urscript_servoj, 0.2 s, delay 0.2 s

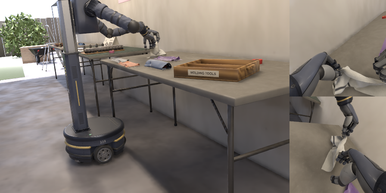R joints 52 40 -70 106 39 -60 39, 542 -98 887, 2 3 -100, 89 46 3, 50, tips 15 14 124, 21 79 125, 4 80 125, -13 80 122, -27 82 110. L joints 49 14 -43 70 50 -52 11, 677 4 925, 2 -35 -94, -89 41 -18, 0, tips 15 -40 126, 21 -54 126, 3 -50 127, -13 -47 122, -27 -49 109. Torso joints 736. Base. Camera -506 -2321 1086, 39 89 -25, 90 -42 -8
servoj([0.9039, 0.7037, -1.2157, 1.8517, 0.6749, -1.0418, 0.6817]) # right
rq_move(121) # right
set_thumb([0.015, 0.014, 0.124]) # right
set_index([0.021, 0.079, 0.125]) # right
set_middle([0.004, 0.080, 0.125]) # right
set_ring([-0.013, 0.080, 0.122]) # right
set_little([-0.027, 0.082, 0.110]) # right
servoj([0.8584, 0.2388, -0.7563, 1.2288, 0.8640, -0.9151, 0.2003]) # left
rq_move(255) # left
set_thumb([0.015, -0.040, 0.126]) # left
set_index([0.021, -0.054, 0.126]) # left
set_middle([0.003, -0.050, 0.127]) # left
set_ring([-0.013, -0.047, 0.122]) # left
set_little([-0.027, -0.049, 0.109]) # left
set_torso([0.736])
set_base([0.000, 0.000, 0.0000])

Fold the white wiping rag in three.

servoj([0.9307, 0.6153, -1.2457, 1.7492, 0.7054, -1.0147, 0.5858]) # right
set_index([0.021, 0.080, 0.125]) # right
set_middle([0.004, 0.079, 0.125]) # right
set_ring([-0.013, 0.081, 0.122]) # right
servoj([0.9064, 0.2090, -0.7574, 1.1162, 0.9818, -0.9109, 0.0334]) # left
set_thumb([0.017, -0.062, 0.117]) # left
set_index([0.020, -0.040, 0.121]) # left
set_middle([0.004, -0.042, 0.123]) # left
set_ring([-0.013, -0.048, 0.122]) # left
set_little([-0.028, -0.049, 0.109]) # left
set_base([0.000, 0.000, 0.0003])
